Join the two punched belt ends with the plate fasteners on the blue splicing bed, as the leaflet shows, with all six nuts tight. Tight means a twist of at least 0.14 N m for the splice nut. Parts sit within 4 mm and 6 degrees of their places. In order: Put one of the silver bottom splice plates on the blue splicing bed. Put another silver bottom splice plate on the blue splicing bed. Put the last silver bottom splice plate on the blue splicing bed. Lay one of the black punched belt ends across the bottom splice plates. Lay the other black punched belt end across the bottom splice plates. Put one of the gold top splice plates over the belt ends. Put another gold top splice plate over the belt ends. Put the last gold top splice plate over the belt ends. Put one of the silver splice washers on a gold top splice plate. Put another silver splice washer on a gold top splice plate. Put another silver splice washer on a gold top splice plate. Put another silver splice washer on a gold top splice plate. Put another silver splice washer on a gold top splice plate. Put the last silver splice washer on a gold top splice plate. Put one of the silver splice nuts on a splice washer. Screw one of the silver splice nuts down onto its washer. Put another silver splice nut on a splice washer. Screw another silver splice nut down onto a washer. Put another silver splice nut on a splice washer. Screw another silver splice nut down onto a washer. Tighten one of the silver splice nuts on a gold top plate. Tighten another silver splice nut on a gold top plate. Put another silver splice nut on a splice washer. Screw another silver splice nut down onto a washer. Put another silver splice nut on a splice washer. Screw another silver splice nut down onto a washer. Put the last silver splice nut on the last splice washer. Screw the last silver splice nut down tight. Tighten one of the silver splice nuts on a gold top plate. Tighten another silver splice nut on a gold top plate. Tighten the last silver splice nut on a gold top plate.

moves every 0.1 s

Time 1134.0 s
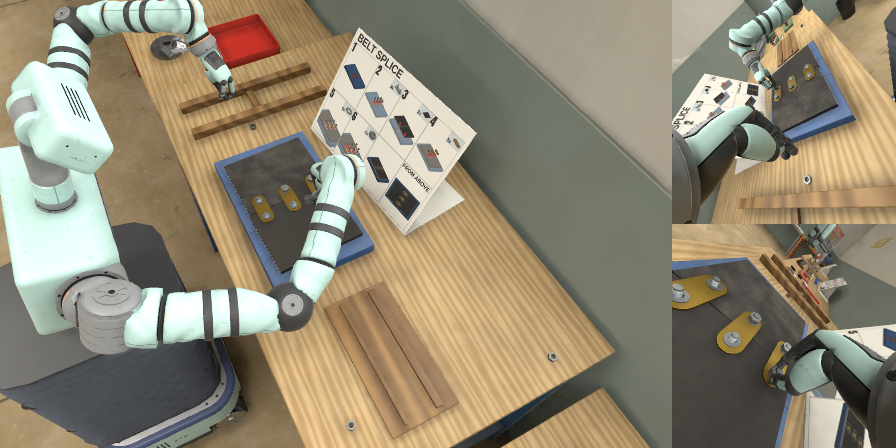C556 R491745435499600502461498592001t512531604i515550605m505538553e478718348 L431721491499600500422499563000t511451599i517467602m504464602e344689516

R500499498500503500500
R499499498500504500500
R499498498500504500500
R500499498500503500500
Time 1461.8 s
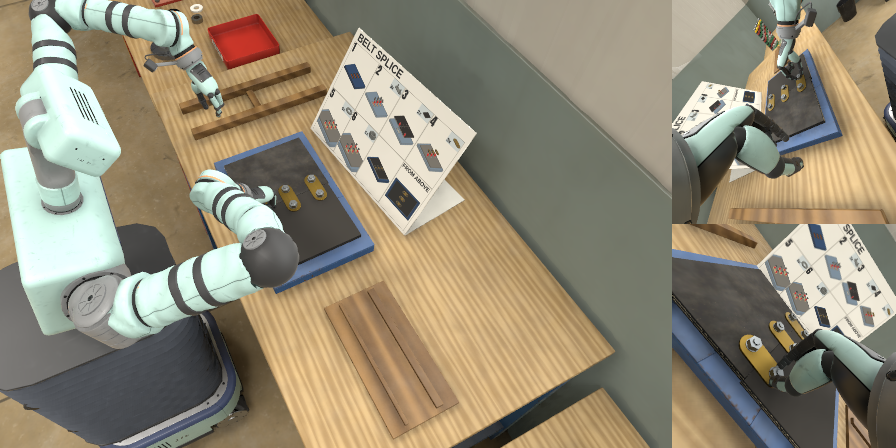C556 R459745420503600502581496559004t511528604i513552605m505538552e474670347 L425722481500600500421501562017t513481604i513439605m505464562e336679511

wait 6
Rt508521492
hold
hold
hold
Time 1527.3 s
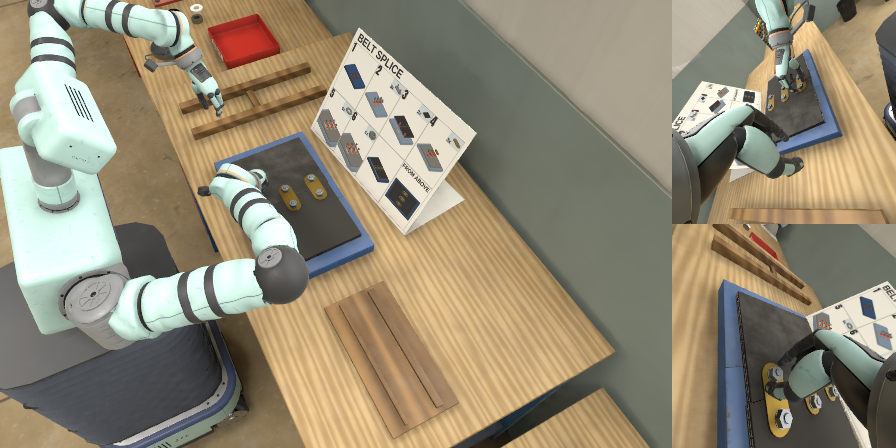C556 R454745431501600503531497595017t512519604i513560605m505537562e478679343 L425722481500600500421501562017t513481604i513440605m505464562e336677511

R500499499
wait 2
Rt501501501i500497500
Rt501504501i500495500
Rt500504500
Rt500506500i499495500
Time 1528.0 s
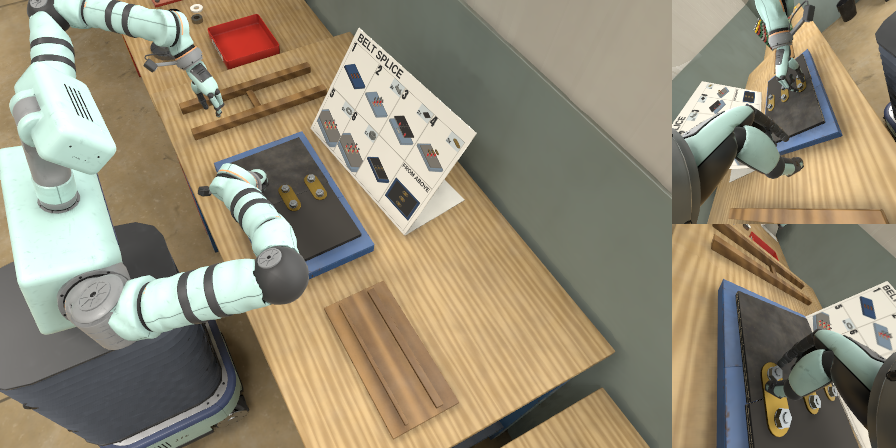C556 R454745431501600502531497595013t513521605i513556606m506537562e478679343 L425722481500600500421501562017t513481604i513439605m505464562e336677511

Rt500506500i500496500
Rt500503500i500498500
Rt501507498i501492498m500500499
Rt500502500i500498500m499500500
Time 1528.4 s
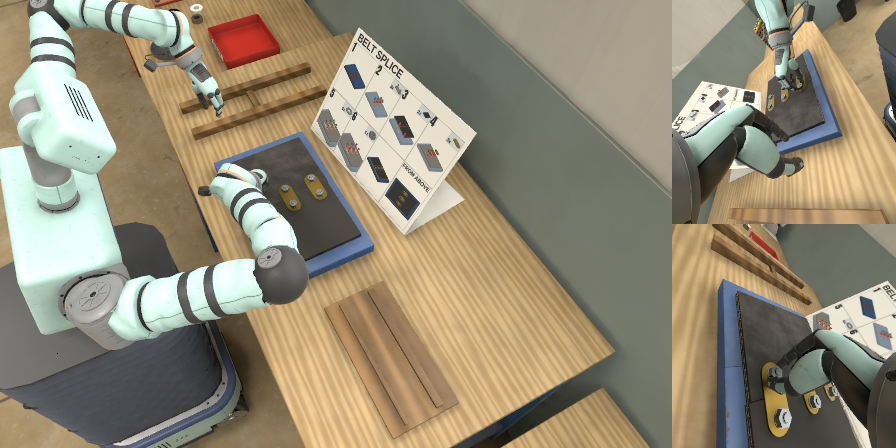C556 R455745431501600502531497595007t513526605i513552606m506537563e478679343 L425722481500600500421501562017t513481604i513439605m505464562e336677511

hold
Rt500503499i500498499m499500500
Rt500507498i500493498m500500498
Rt500505498i499494498m500500497
Ri500496499
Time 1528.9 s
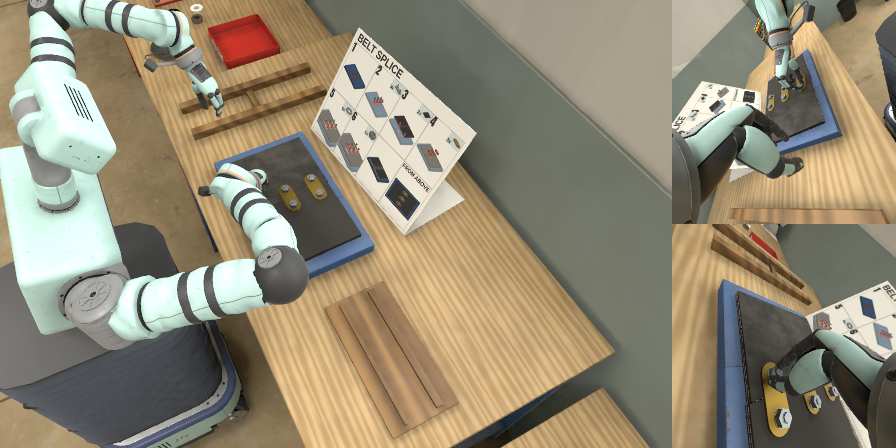C556 R455745431501600502532497595002t513528604i513549605m505537560e478679344 L425722481500600500421501562017t513481604i513439605m505464562e336677511

Rt500501500i500499500m500500497
Rt500501500i500499500
Ri500498499
Ri500498499
Rt500501500
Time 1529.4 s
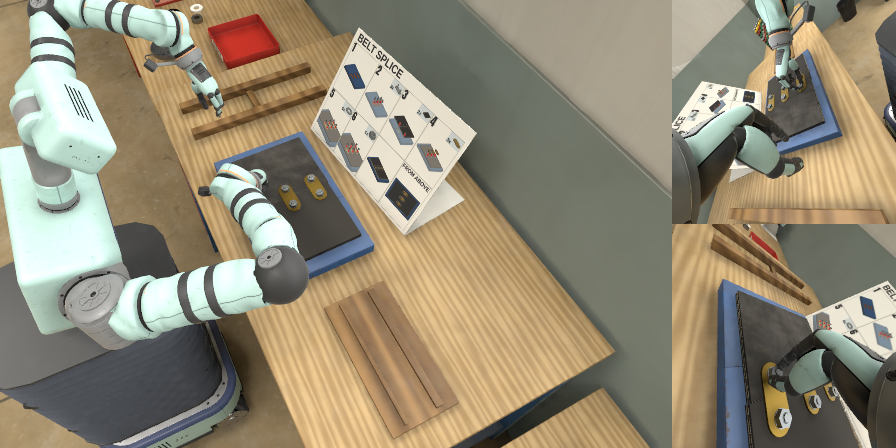C556 R455745431501600502531497595002t513528604i513549605m505537558e478679344 L425722481500600500421501562017t513481604i513440605m505463562e336677511

Ri500499500m500500501
Rt500502500i500497500
Rt500508498i501492498
Rt501514496i502486495m500500498
hold
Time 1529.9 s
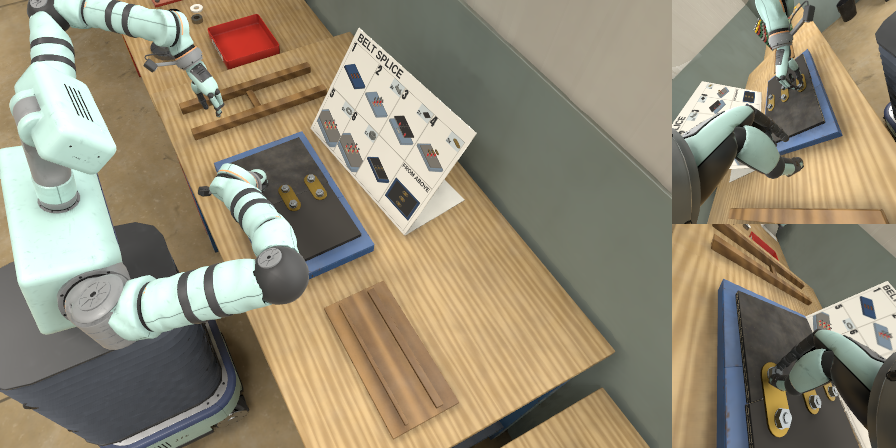C556 R455745431501600502531497595000t513530604i513548605m506537558e478679344 L425722481500600500421501562017t513481604i513440605m505463562e336677511

Rt501510497i502490497m500500497
Rt500507498i501493498
Rt500504499i501495499m500500498
Rt500503499i500496499m500500498
Rt500502499i500497499m500500499
Rt500501500i500498499m500500502
hold
Rm500499503
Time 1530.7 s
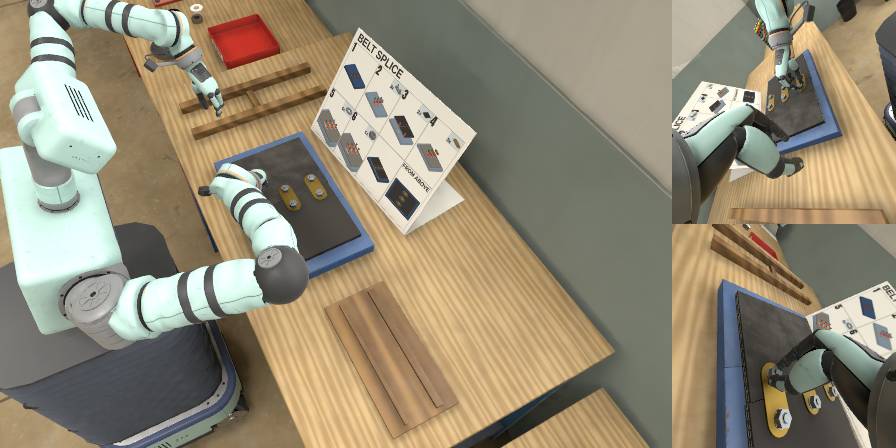C556 R455745431501600503532497595003t513528605i513549605m506537557e478679343 L425722481500600500421501562017t513481604i513440605m505464562e336677511

Rt500501500i500499500m500499503
hold
Rm499500502
Ri500499499m499500502
R500500499500501500500
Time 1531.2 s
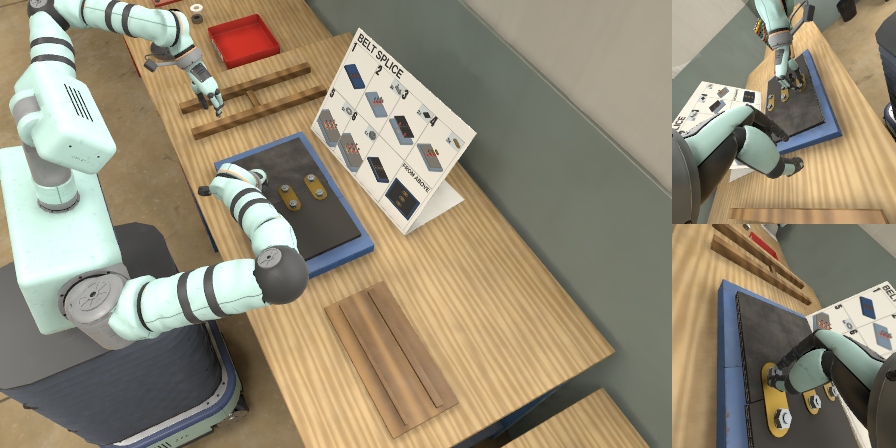C556 R455745431501600503531497595004t513527605i513550606m505537561e478679343 L425722481500600500421501562017t513481604i513439605m505464562e336677511

R500499498500502500500
R499499498500503500500i500499500
R499499499500503500500t500505498i501495499m500500499
R500499499500503500500t500506499m500500497
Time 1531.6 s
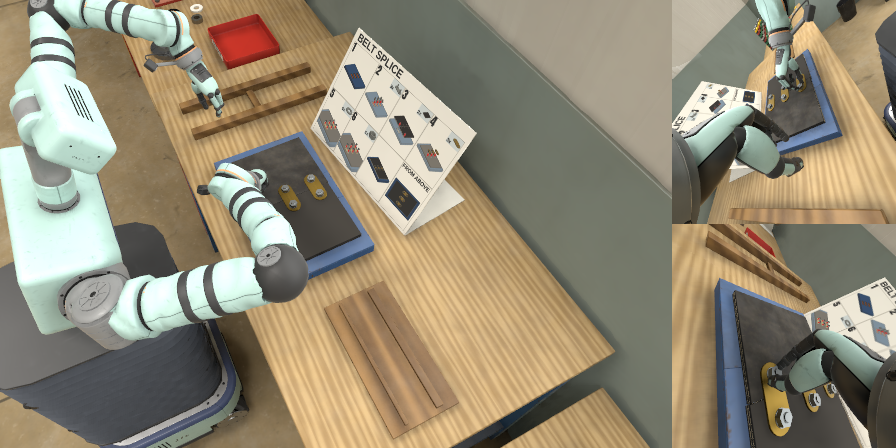C556 R454745431501600502535497594003t513528605i513550605m505537562e478678344 L425722481500600500421501562017t513481604i513440605m505464562e336677511

R500499498500504500500t500505499i501494499
R499499498501504500500t500503499i500497499
R499499499500503500500t500502499i500497499
R499499499500503500500m500500501
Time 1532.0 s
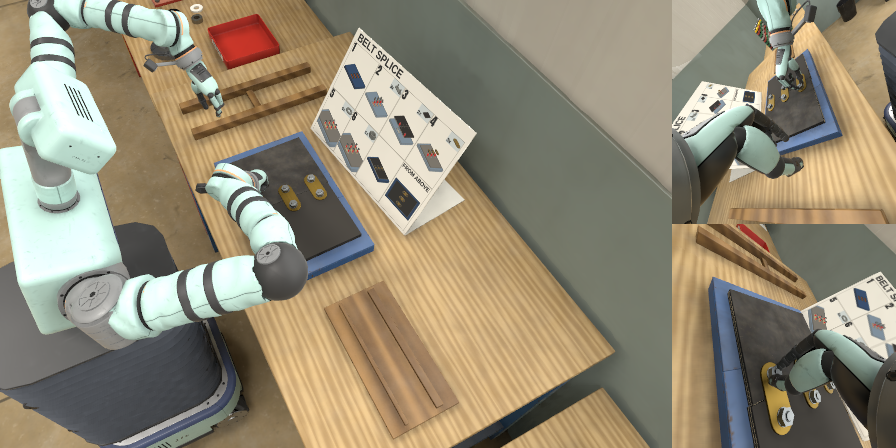C556 R455745431501600502540497592002t513529604i513549605m505537559e477678345 L425722481500600500421501562017t513481604i513440605m505463562e336677511

R499499499500503500500i500498500
R499499498500503500500
R500499499500503500500
R500499499500504500500
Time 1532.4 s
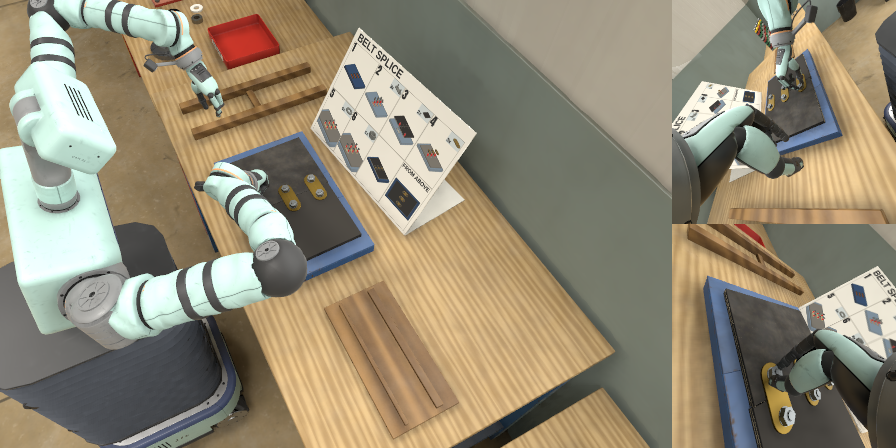C556 R454745431501600502545498590003t512528604i513549606m505537560e477677346 L425722481500600500421501562017t513481604i513440605m505463562e336677511

R499499499500504499500
R499499499500503500500t501502500m500499500
R499499499501503500500
R499499498501503500500m500500501
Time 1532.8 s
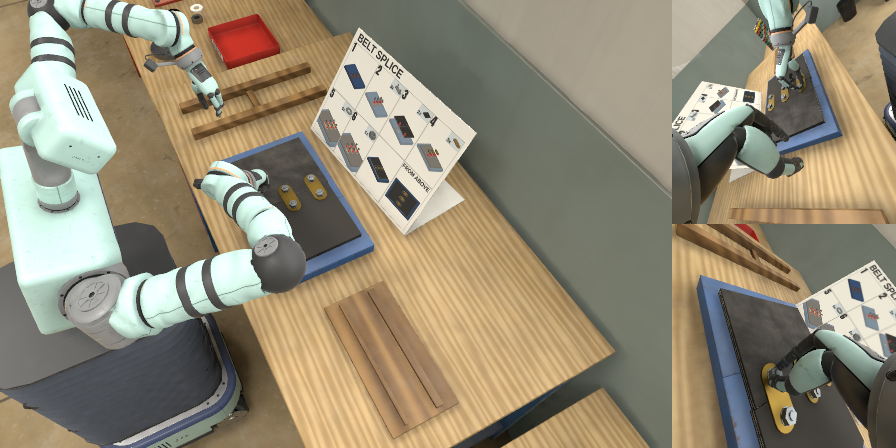C556 R454745431501600502549497587003t512528605i513549606m505537560e477677348 L425722481500600500421501562017t513481604i513440605m505464562e336677511

R499499498500503500500m500500501
R500499499500504500500
R500499499500504500500
R500499499500503500500i500499499
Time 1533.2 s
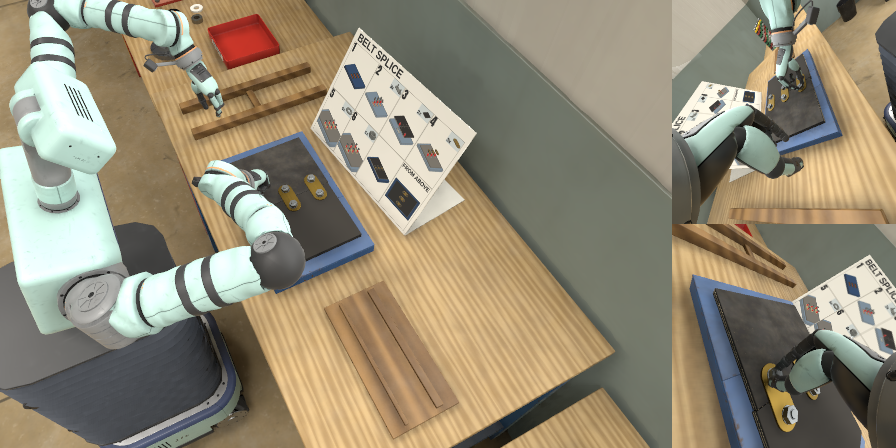C556 R454745431502600502553497584003t512528605i513549606m505537562e476676349 L425722481500600500421501562017t513481604i513439605m505464562e336677511

hold
hold
hold
hold
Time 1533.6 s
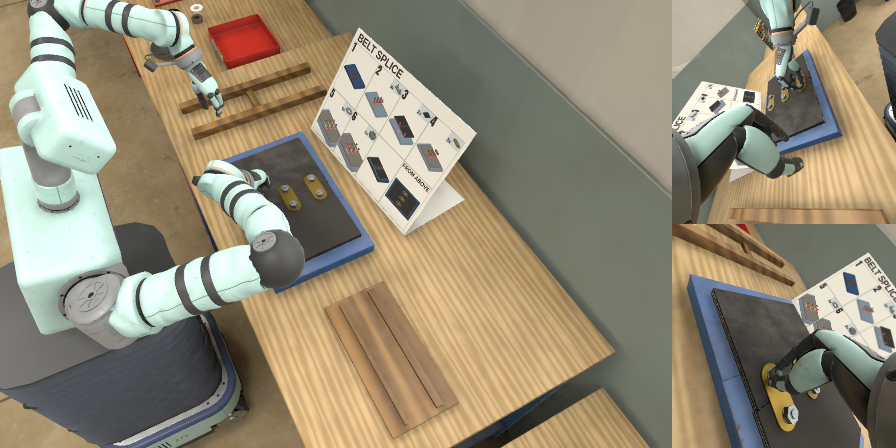C556 R454745431502600502555497584004t512527605i513550605m505537562e476676349 L425722481500600500421501562017t513481604i513439605m505464562e336677511

R499499498500501500500
R500499498500502500500
R500499499500503500500i500497500
R500499499500503500500
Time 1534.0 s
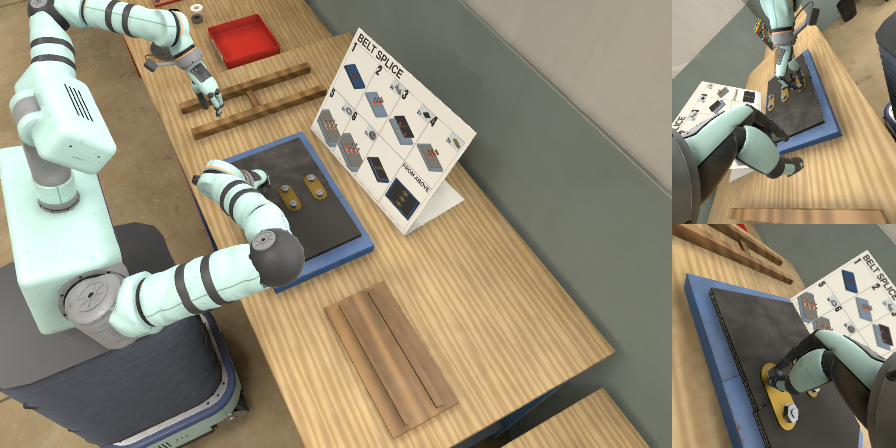C556 R455745431502600502557497582003t512528605i513549606m505537562e476676350 L425722481500600500421501562017t513481604i513440605m505463562e336677511

R500499499500502500500
R500499498500502500500
hold
hold
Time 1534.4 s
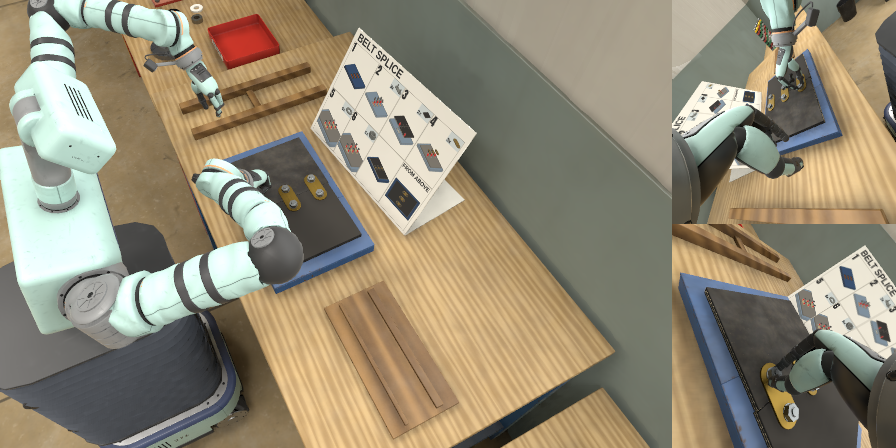C556 R455745431502600502560498580003t512528605i513549606m505537562e476675350 L425722481500600500421501562017t513481604i513440605m505463562e336677511

hold
R499499499501501500500
R499499499500502500500
R499499498500502500500
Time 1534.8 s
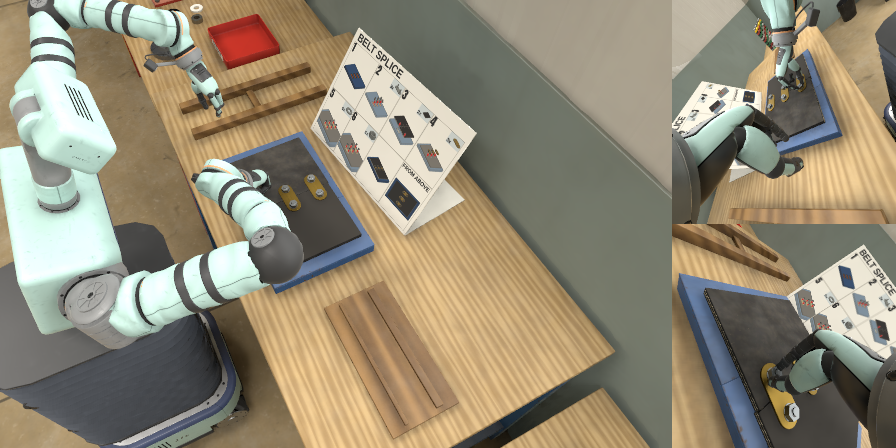C556 R455745431502600502561497579003t512528605i513549606m505537562e476675351 L425722481500600500421501562017t513481604i513440605m505463562e336677511

R499499498500502499500
R500499498500503499500
R500499498500503500500
R499499498500502500500
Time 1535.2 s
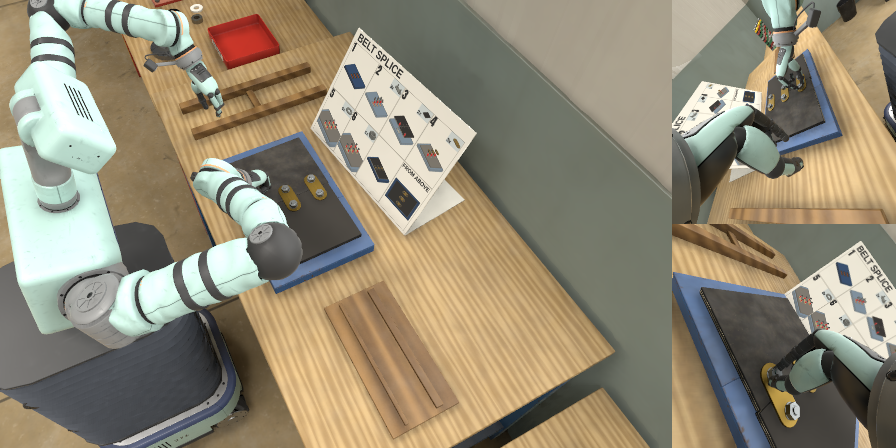C556 R455745431502600502564497577003t512528605i513549606m505537562e475674352 L425722481500600500421501562017t513481604i513440605m505464562e336677511

R499499498500502500500i500499499
R500499499500502500500i500497499
R500499499500502500500
R500499498500503500500
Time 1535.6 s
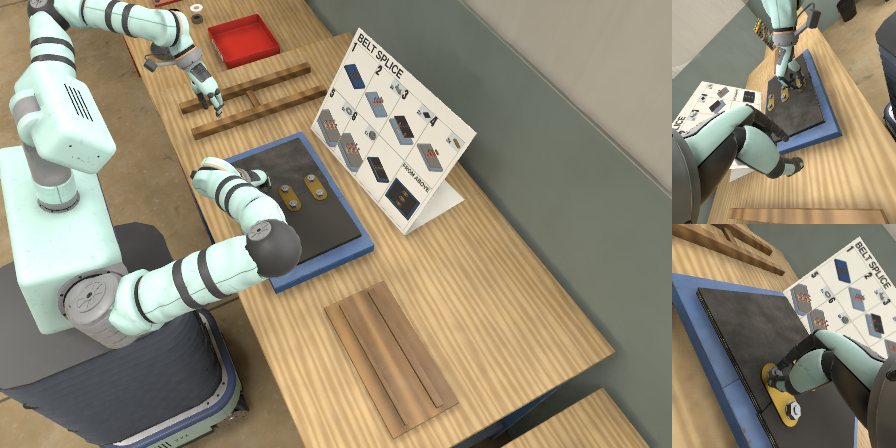C556 R455745431502600502566497575003t512528605i513549606m505537562e475674353 L425722481501600500421501562017t513481604i513440605m505463562e336677511

hold
R499499498500502500500
R499499498500502500500
R499499499
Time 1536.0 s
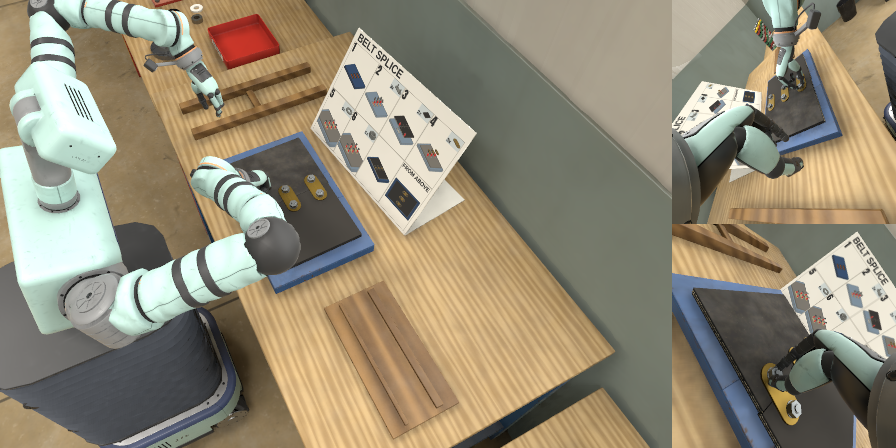C556 R454745431502600501568497573003t512528605i513549606m505537562e474673354 L425722481500600500421501562017t513481604i513440605m505463562e336677511

hold
Ri500499499
Ri500498499
R500499498501501500500
R500499498
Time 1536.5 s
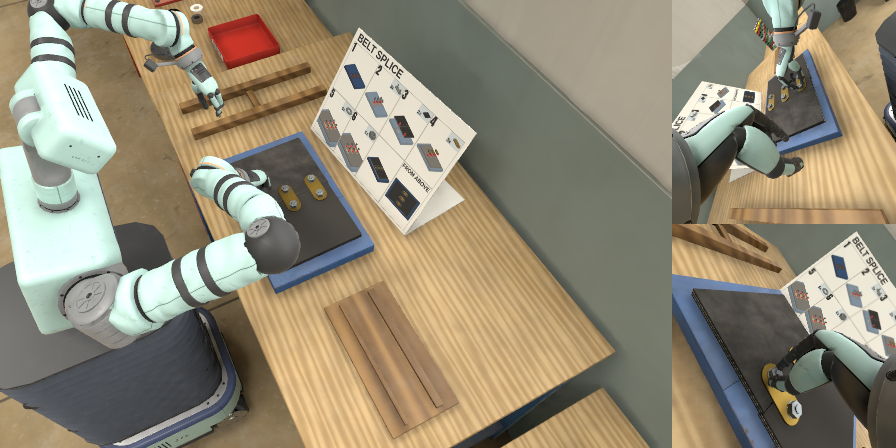C556 R454745431502600502569497572003t512528605i513549605m505537562e474673354 L425722481500600500421501562017t513481604i513440605m505463562e336677511

R500499499500501500500
R500499499500502500500
R499499499500502500500
R499499499500502500500
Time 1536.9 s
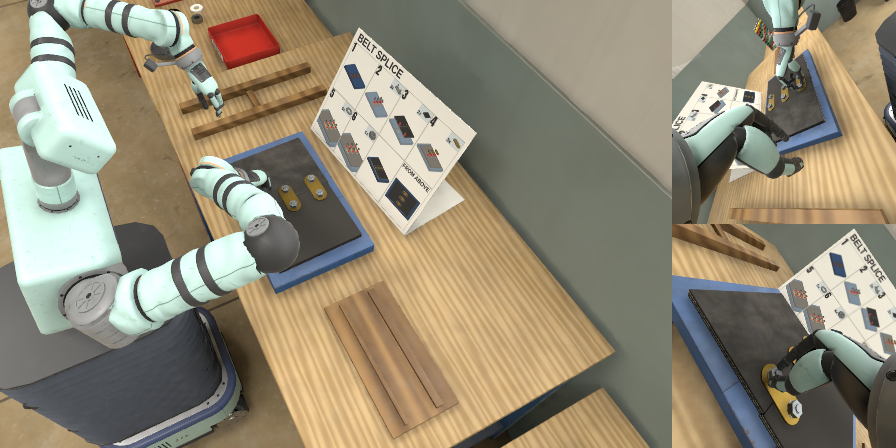C556 R454745431502600502570497571003t512528605i513549605m505537562e474673354 L425722481501600500421501562017t513481604i513440605m505463562e336677511

Ri500499500
Ri500498500
hold
hold
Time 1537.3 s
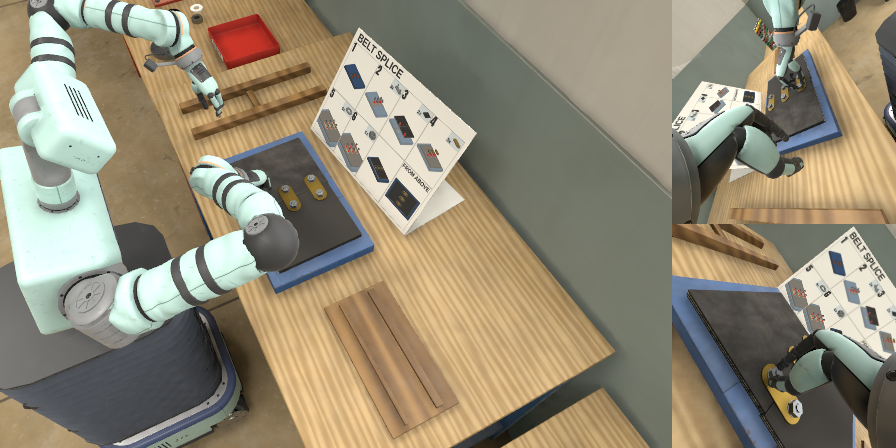C556 R454745431502600502571497570003t512527605i513549606m505537562e474673355 L425722481500600500421501562017t513481604i513440605m505464562e336677511

hold
hold
hold
hold
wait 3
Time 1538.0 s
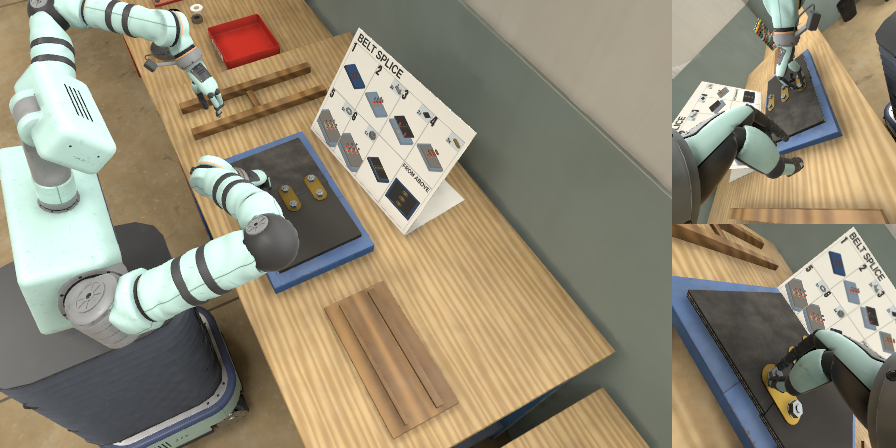C556 R454745431502600502571497570003t512527605i513549606m505537562e474673355 L425722481500600500421501562017t513481604i513440605m505463562e336677511

Ri500499499
Ri500498499
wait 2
R500499499500501500500
hold
R499499498500501500500
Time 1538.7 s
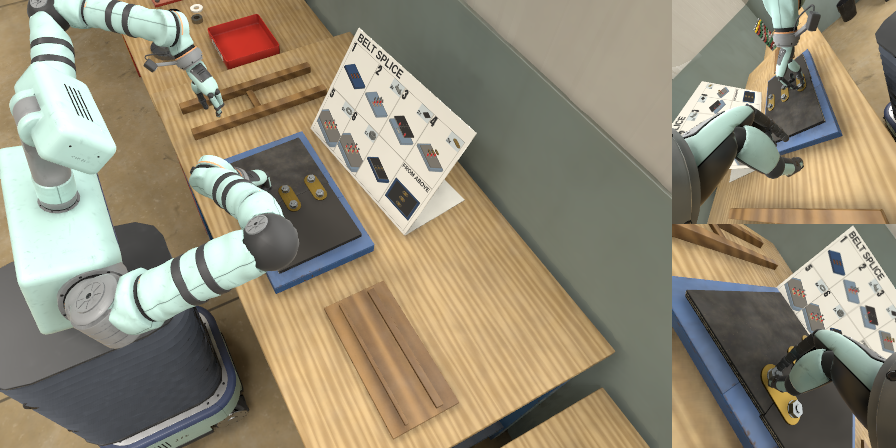C556 R455745431502600502572497569003t512527605i513549606m505537562e474673355 L425722481500600500421501562017t513481604i513440605m505463562e336677511

R499499498
R499499499500501500500
R500498499500502500500
hold
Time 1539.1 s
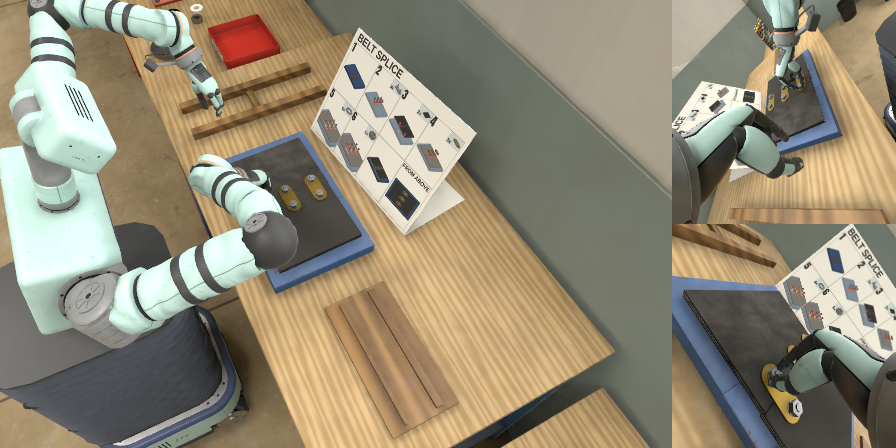C556 R455745431502600501573497568003t512528605i513549606m505537562e473672355 L425722481500600500421501562017t513481604i513440605m505463562e336677511

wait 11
R499499498500501500500
R499499498500502500500
R499499499501503500500
R500498499501503500500t500502500
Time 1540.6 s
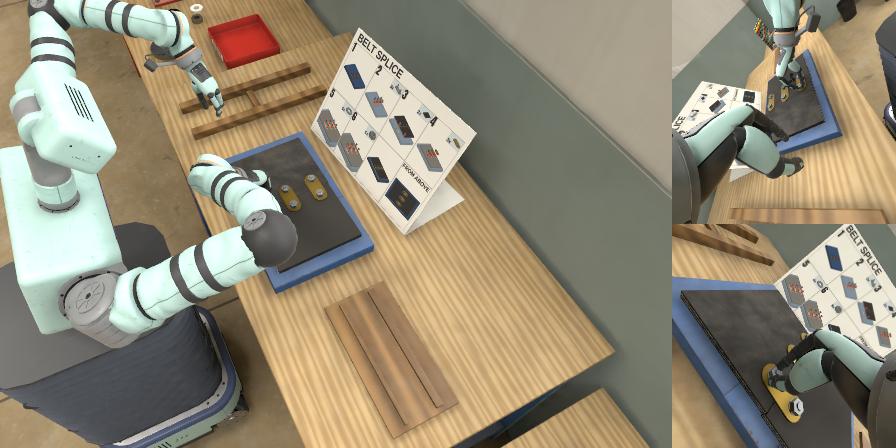C556 R454745431502600502575497566004t512527605i513549606m505537562e473672356 L425722481500600500421501562017t513481604i513440605m505464562e336677511

R500499498500503500500
R500499498500503500500
R500499499500503500500t501503499
R500499499500503500500
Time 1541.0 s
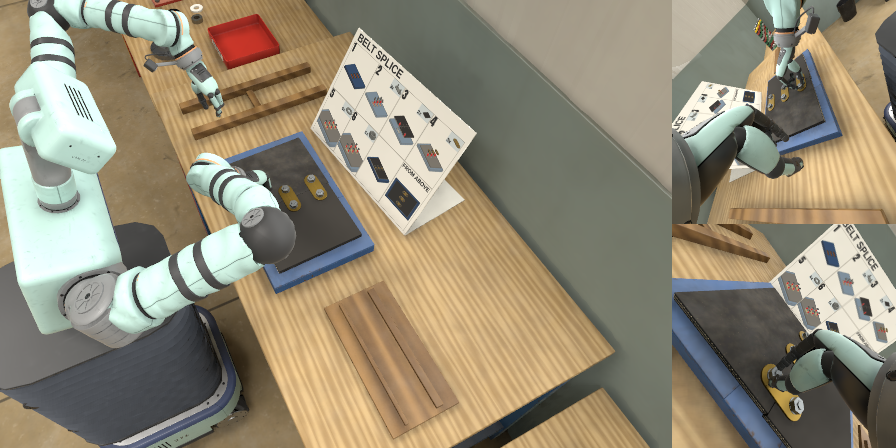C556 R455745431502600502578497562003t511528605i513549606m505537562e472671357 L425722481500600500421501562017t513481604i513440605m505463562e336677511

R499499499500503499500
R499498499500503499500
R499498499500503500500
R500499498500503500500
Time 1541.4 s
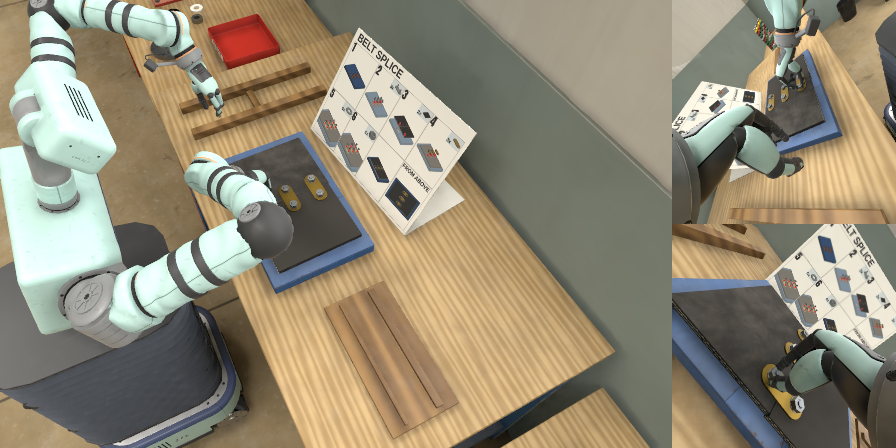C556 R454745431503600502580497559003t511528605i513549606m505537562e471670359 L425722481500600500421501562017t513481604i513440605m505463562e336677511

R500499498500503500500
R499499498500503500500
hold
hold
